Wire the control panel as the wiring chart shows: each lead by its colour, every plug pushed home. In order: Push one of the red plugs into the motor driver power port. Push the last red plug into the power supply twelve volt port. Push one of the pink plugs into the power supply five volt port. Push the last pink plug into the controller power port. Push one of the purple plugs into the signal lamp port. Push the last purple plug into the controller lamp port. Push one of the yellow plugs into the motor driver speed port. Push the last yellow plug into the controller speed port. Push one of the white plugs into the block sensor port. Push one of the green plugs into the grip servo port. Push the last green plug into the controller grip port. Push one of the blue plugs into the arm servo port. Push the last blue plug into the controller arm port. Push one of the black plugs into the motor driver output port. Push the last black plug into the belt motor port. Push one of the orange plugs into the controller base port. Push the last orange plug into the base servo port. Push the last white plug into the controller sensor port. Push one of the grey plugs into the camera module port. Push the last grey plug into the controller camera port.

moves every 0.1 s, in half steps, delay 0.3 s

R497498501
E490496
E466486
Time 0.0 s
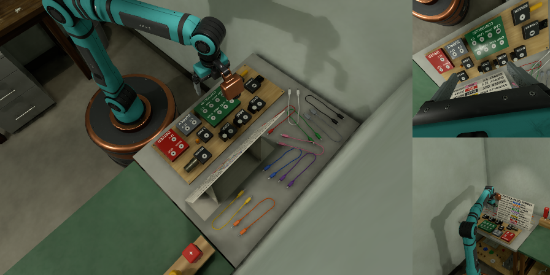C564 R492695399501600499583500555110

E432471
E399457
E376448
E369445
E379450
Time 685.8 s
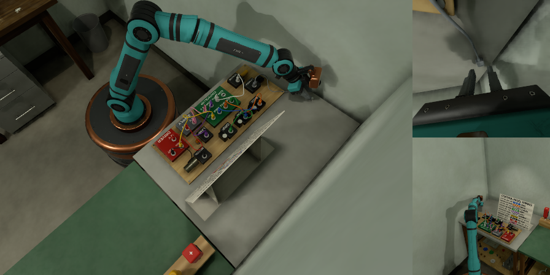C564 R599751422565574482535493594027

R498506501
R498500501
hold
R498498501500500500473
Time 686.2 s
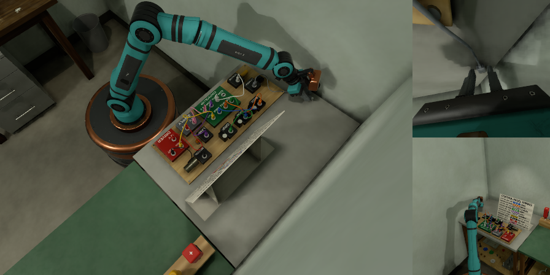C564 R600755423564575482535492593027

hold
hold
R498496501
hold
hold
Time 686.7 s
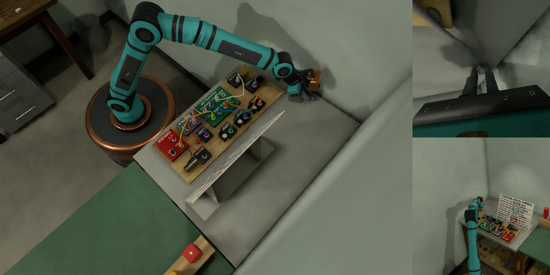C564 R600755423564575482535492593017

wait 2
R497494499
R496490500
R494484500
R494480500
R491474499
R487468499
R480462499
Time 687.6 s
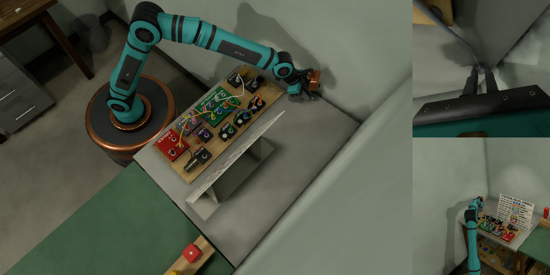C564 R600754422564575482535492593017

R475458501
R471458502
R467458504
R464458505498498501500
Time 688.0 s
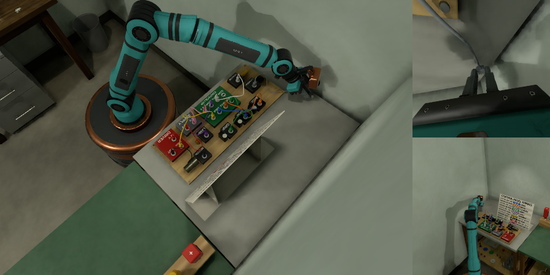C564 R598749422564575482535492593017

R461456504496496501500
R459456505493492503500
R459454504487488505500
R460456506482482509500
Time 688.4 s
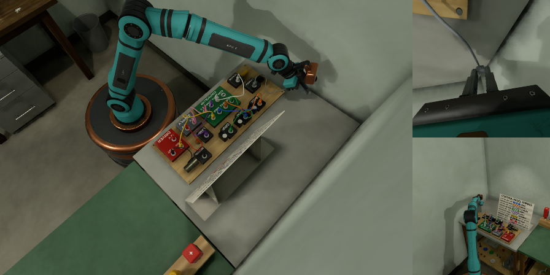C564 R593743423564575482535492593017

R460456505478476509500
R457458504474472512500
R456460505472472511500
R453464508472472512500
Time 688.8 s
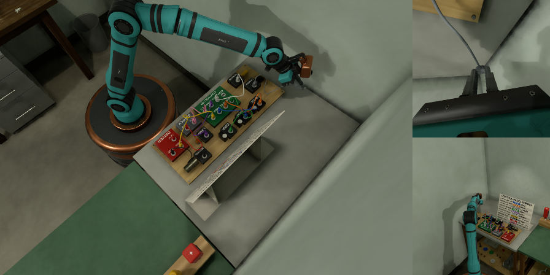C564 R585735423563575481528500596017

R453468507472472512500
R449472508471470513500
R448474507471470514500
R446474508472470512500
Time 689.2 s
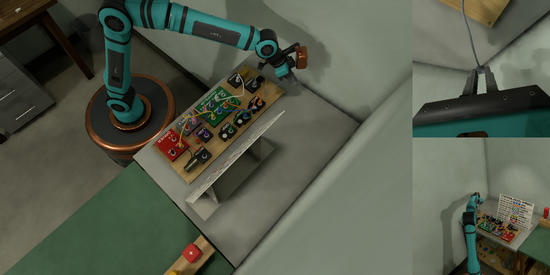C564 R578728424561576479511518598017

R446476507471470513500
R445474506472470513500
R446474507473470514500
R447474506472472514500
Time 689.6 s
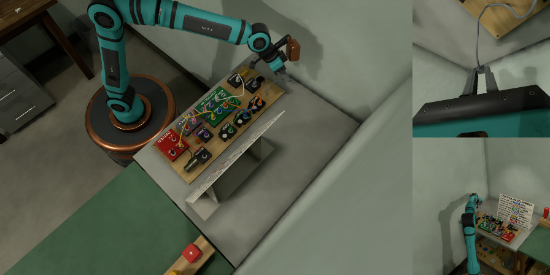C564 R569724426559577476490536593017

R448474507473472515500
R446474507471472515500
R447474507472470514500
R446476507472470514500
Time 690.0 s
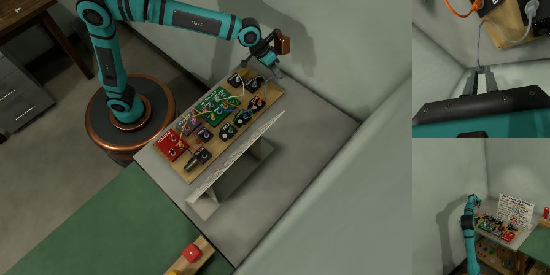C564 R559720427558577474470550581017

R446480506474470514500
R446484504473472515500
R446490502472472515500
R445496502471472516500
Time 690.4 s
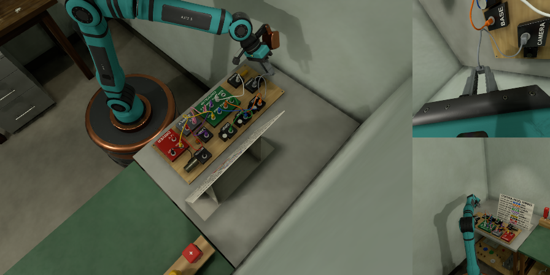C564 R550716428556577470451560563017

R444498500472470517500
R441500497475470516500
R442504497474472516500
R442506496474472515500
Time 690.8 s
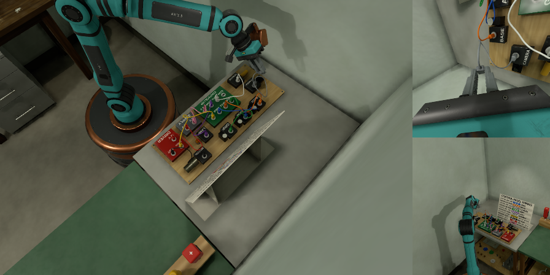C564 R540714428554577467435564542017

R443506499472472517500
R442502499473472517500
R441504498472472518500
R442504498473472518500
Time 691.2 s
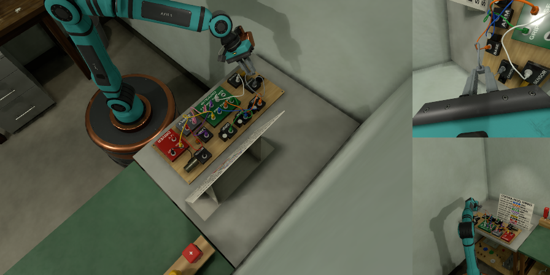C564 R530715428553577464423562518017

R442504497474472518500
R444504499474472518500
R443506499473472518500
R449510499471472518500
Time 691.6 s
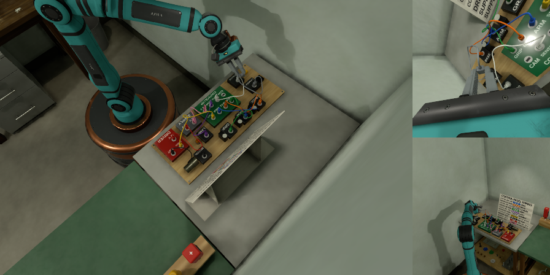C564 R521716427552576461417555496017

R454514499472472517500
R465518498474472518500
R473522497474472519500
R481526497472474520500
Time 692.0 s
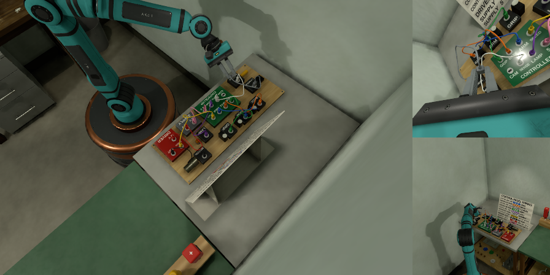C564 R510718427551574457414540469017

R485530498473474519500
R486532500475476517500
R486530500477478516500
R490520500484484511500
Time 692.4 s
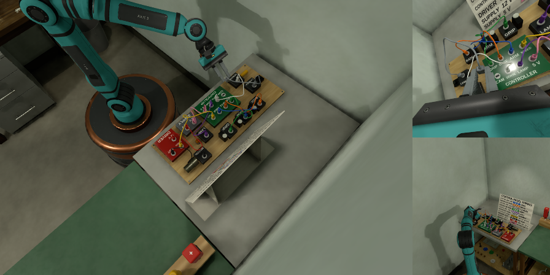C564 R506721426550573454417526450017

hold
hold
hold
R494508500496496502500
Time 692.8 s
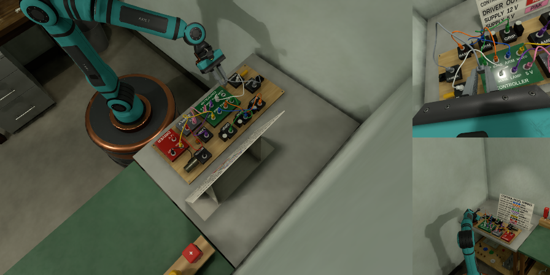C564 R503728426550570450425507435017

R490520499490492505500
R487528499489490506500
R489526500
R492526500
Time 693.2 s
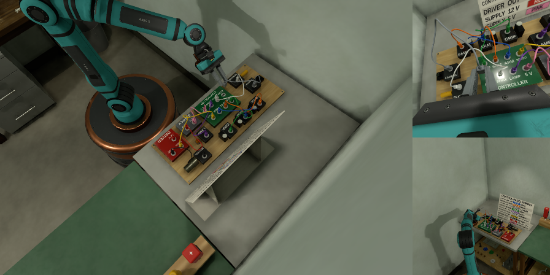C564 R503729426550570449426504433017

R494524500
R496522501
R496518501
R497516500
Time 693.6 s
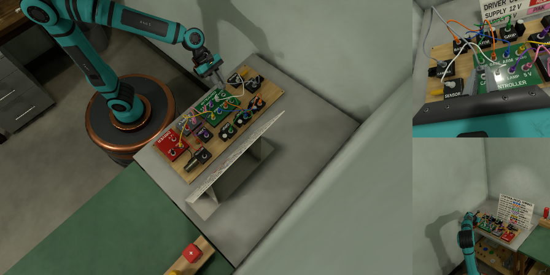C564 R502734426550569448429500430017

R497512500
R497508500
R499504501
hold
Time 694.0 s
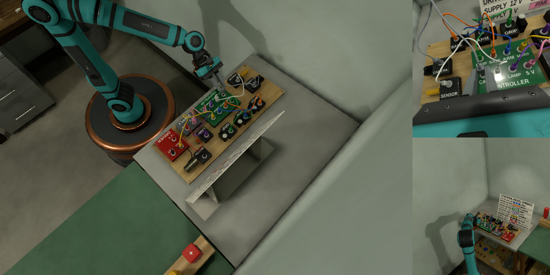C564 R501738426550569448428500430017

hold
hold
R497498500
R497502500499498501500
